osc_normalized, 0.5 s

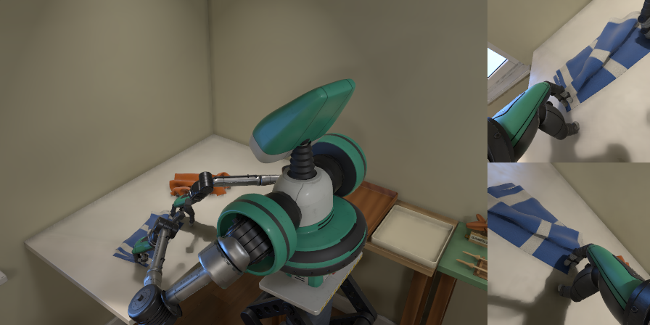R 561 -55 17, -3 -1 -100, 97 24 -3, 42, tips 15 18 125, 24 76 126, 6 75 125, -10 40 66, -22 40 59. L 497 174 17, -4 -1 -100, -98 -18 4, 41, tips 15 -19 124, 23 -75 125, 6 -75 125, -10 -40 66, -21 -39 60. Base. Camera -424 848 1072, 52 -68 -51, -79 -61 0

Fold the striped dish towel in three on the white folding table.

[-0.147, -0.022, 0.003, 0.000, 0.012, -0.029, 0.12, 0.000, 0.000, 0.000, 0.000, 0.000, 0.000, 0.000, 0.000, 0.000, 0.000, 0.000, 0.000, 0.000, 0.000, 0.000, -0.090, -0.006, 0.004, 0.003, -0.006, -0.049, 0.14, 0.000, 0.000, 0.000, 0.007, -0.001, 0.006, 0.000, 0.000, 0.000, 0.000, 0.000, 0.000, 0.000, 0.000, 0.000, 0.000, 0.000, 0.000]
